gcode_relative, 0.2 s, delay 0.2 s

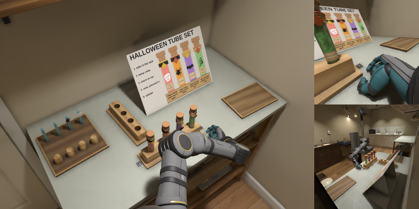R 374 -433 3, 69 38 -62, 50 -87 2, 13, tips 14 21 90, 14 58 92, 5 36 62. Base. Camera -68 138 960, 55 -39 -74, -57 -82 0

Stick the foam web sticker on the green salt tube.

G91 G1 X0.6 Y0.5 Z3.4 A0.0 B0.0 C0.0 S13.7
